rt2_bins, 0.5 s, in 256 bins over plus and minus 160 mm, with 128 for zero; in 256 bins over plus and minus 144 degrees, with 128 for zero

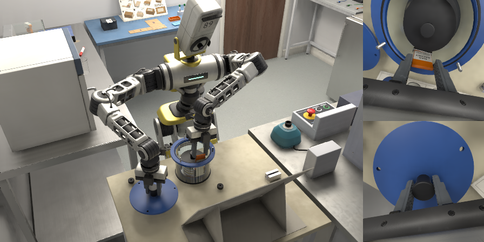R 504 -333 85, 0 0 -100, 53 85 0, 35. L 431 -112 144, 9 -11 -99, -6 99 -12, 41. Base. Camera 1375 -502 1061, -76 26 -59, 34 94 -3

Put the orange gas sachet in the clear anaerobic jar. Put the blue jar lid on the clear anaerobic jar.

0 128 128 128 128 128 128 197 130 121 119 133 130 128 166 128 128 128
